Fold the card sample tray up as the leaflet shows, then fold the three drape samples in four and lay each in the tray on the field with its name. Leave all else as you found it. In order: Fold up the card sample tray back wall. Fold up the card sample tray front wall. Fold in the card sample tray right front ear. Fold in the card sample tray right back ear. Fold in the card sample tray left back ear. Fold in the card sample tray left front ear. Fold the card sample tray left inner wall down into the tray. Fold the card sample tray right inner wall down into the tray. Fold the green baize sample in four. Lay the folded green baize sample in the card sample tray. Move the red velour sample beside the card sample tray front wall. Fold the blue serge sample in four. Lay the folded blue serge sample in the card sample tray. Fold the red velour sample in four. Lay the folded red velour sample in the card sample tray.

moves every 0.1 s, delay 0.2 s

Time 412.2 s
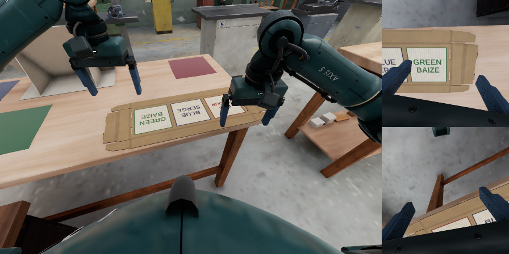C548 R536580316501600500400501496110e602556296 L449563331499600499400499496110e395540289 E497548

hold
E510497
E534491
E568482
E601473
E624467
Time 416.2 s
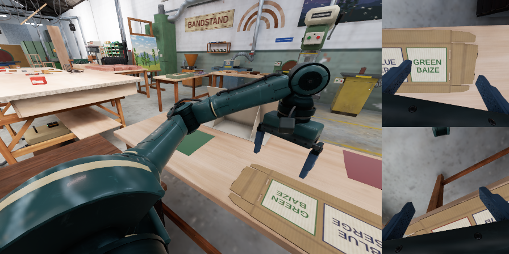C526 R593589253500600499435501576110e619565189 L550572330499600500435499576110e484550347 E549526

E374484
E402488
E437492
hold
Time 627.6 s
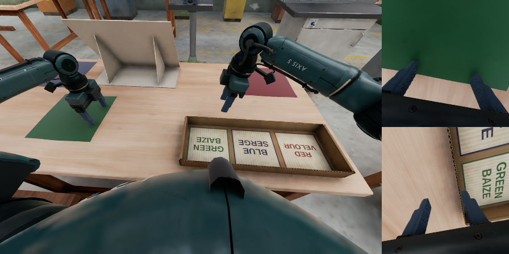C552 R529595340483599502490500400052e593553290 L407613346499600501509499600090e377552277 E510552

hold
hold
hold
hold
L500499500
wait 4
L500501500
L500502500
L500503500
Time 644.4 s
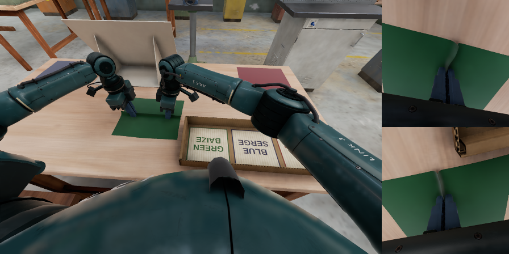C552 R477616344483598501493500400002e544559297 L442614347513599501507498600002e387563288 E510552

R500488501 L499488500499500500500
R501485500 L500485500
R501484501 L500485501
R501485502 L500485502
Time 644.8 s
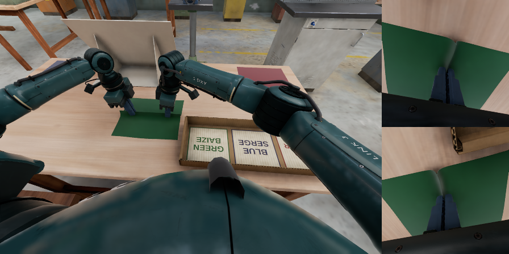C552 R477612344482598501492500400002e545557297 L441611347513599500508499600002e387562288 E510552

R500485502 L500484503
R500484502 L500484503
R501484503 L500484502
R501484503 L501485502
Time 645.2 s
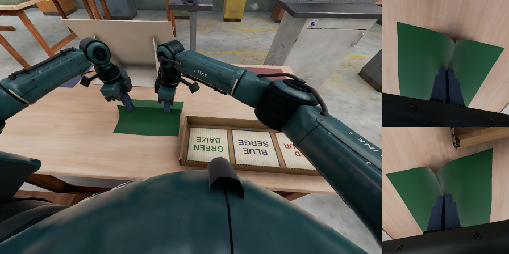C552 R477606344482598501492500400002e545554298 L442604348513599500508499600002e387560290 E510552

R500484502 L500484502
R500485502 L500484502
R500484502 L500484503
R500484502 L500484503
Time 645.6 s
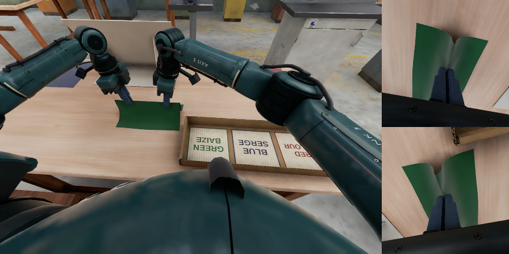C552 R477599345483598501492500400002e545550298 L442597348513599500508499600002e388558291 E510552

R501485502 L500484503
R501486502 L500485503
R500491501 L499492502
R500496501 L499497501
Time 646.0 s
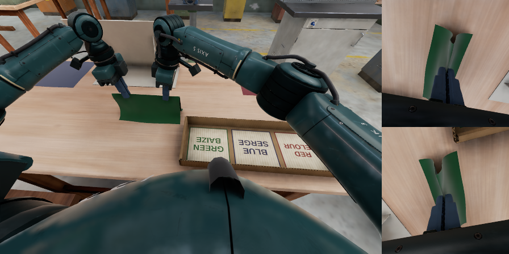C552 R477592346483598501492500400002e544546299 L442591350514599500508499600002e389557293 E510552

hold
hold
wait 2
R501495503504500499500 L501495503504500500500
R501490507508500499500 L501489507508500500500
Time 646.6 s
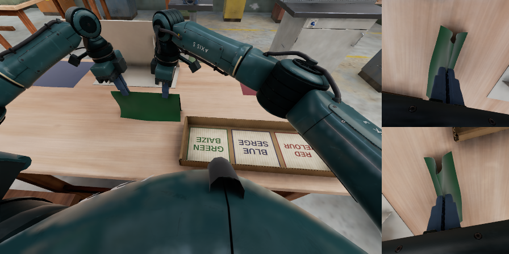C552 R477591347482598501492500400002e543545298 L442589350514599500508499600002e389556294 E510552

R501486510510500499500 L501486509510500500500
R501488510510500499500 L501488509510500500500
R501492509511500499500 L501493509511500499500
R501498508512500499500 L501497508512500499500
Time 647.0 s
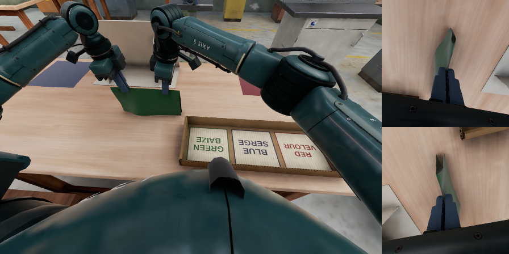C552 R477587349483598510492509401002e545543299 L442586352513599508508491599002e388555293 E510552

R500501508512500499500 L501501507512500499500
R500501508511500499500 L501501507512500499500
R501501508511500499500 L501501507511501499500
R501501508512500499500 L501500508511501499500
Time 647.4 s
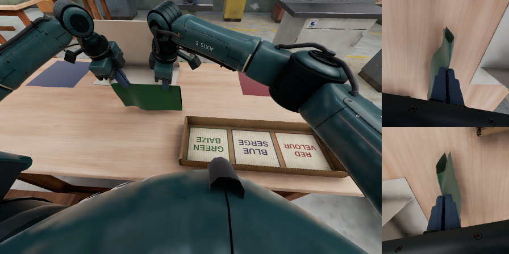C552 R478585353485595526492525404002e549542299 L442584355514596525507474596002e386555290 E510552

R501501508512500499500 L501500508512500499500
R500500508511500499500 L500500508512500499500
R500500508511500499500 L500500507512500499500
R501500507511500500500 L500501507511500499500
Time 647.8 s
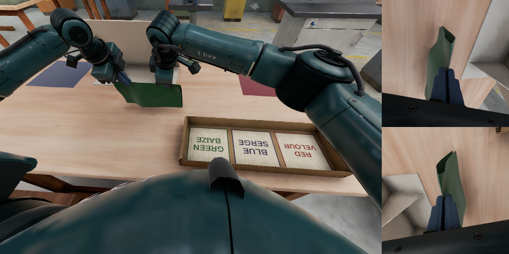C552 R478586356486590542493541409002e552542300 L443584359516590540508459591002e383555286 E510552

R501500504507500500500 L501500504
L501500501502500500500
hold
hold
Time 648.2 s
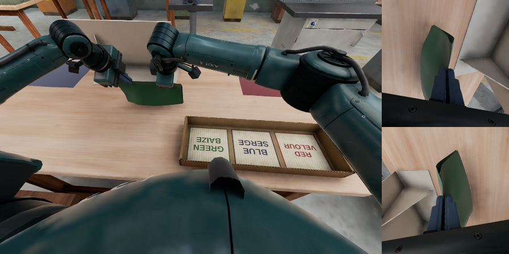C552 R478586359487583554493553416002e554542300 L443584361517584552507446584002e380555282 E510552

hold
hold
hold
hold
